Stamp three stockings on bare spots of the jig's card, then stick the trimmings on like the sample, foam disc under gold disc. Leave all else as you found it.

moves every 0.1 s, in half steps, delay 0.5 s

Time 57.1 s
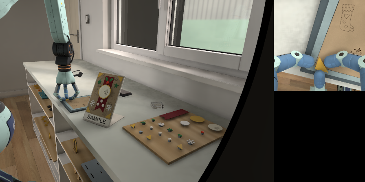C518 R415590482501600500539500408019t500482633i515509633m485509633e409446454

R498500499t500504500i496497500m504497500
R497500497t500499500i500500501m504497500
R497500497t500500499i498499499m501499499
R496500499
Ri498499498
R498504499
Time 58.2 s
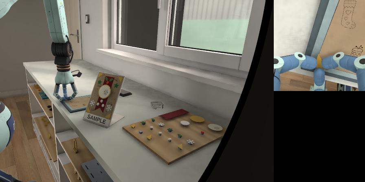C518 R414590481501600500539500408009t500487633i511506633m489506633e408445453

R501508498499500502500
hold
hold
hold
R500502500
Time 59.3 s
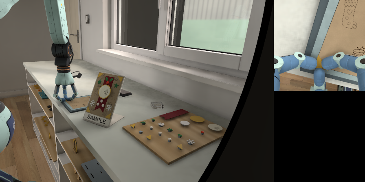C518 R414591481500600500539500408010t500487632i511506632m489506632e409446454

Rt500498500i502501500m498501500
Rt500495500i504503500m496502500
hold
hold
Rm498501500
hold
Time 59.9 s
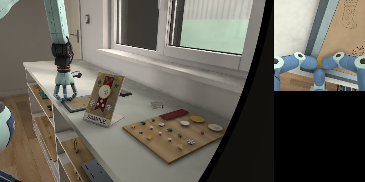C518 R414591481500600500539500408010t500487633i511506633m489506632e409446454

R500498500
R500496500
R500496500
R500496500
hold
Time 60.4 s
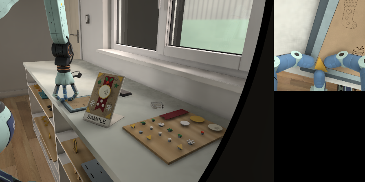C518 R414591481500600500539500408019t500482633i515509633m485508632e409446454

hold
hold
Rt500505500i496497500m504498500
hold
R502500501500498500500t500505500i496497500m504498500
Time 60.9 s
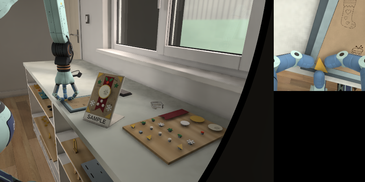C518 R414590481500600500539500408020t500482633i515509633m485508632e409445453

Rt500504500i495497500m504498500
R502498501t500504500i495497500m504498500
Rt500499500i499500500m502499500
Rt500501498i498499497m502499498
R503500499500498500500
R503504499
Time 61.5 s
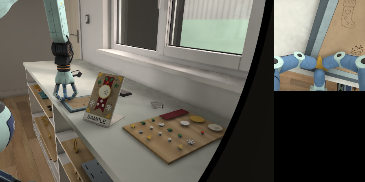C518 R414590481500600500540500408011t500487633i512507633m488507633e409445453

R500506500t500501499m501500499
R500508500
R500510500
R500508500
R498508499
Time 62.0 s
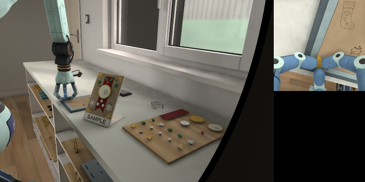C518 R415590481500600500541500409009t500487633i511506633m489506633e409445453

hold
hold
hold
R500502500
R501498498
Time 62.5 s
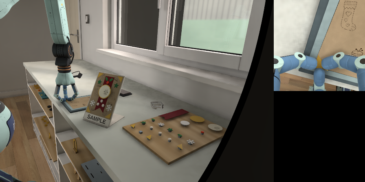C518 R415592481500600500541500409010t500487632i511506632m489506632e409446454

R501496498
hold
R500500500
hold
Ri499499500
Rm500499500
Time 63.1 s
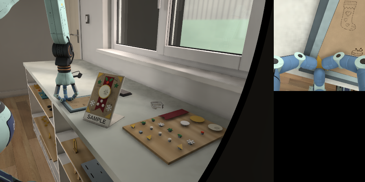C518 R415591481500600500541500409010t500487632i511506632m489506632e409446454

Rt500499500i501501500m499501500
Rt500496500i503502500m497502500
Rt500495500i504502500m496502500
Rm497502500
Ri502501500m498501500
hold
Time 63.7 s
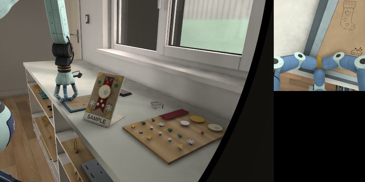C518 R415591481500600500541500409010t500487632i511506633m489506632e409446454

hold
R500498500
hold
R500496500
R500496500
hold
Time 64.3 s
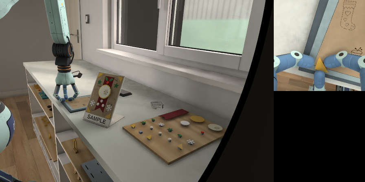C518 R415591481500600500541500409019t500482632i515509633m485509632e409446454

R500498500
hold
R500500500
Rt500505500i495497500m504498500
hold
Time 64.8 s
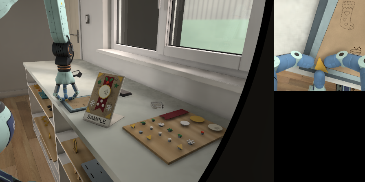C518 R415590481500600500541500409019t500482632i515509633m485509632e409445453

Rt500505500m504498500
Rt500504500i495497499m504497500
R498500499t500504500i495497499m504497500
R497500501500502500500t500500499i498499499m501499499
Ri498499498
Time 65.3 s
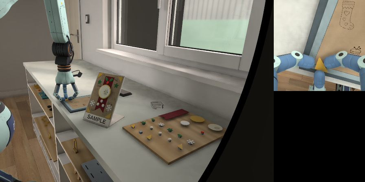C518 R415590481500600500541500409015t500484632i513508633m486508633e409445453

hold
R500502500t500501500i497499498m502499499
R498504499
R498504499
R498506499t500501500
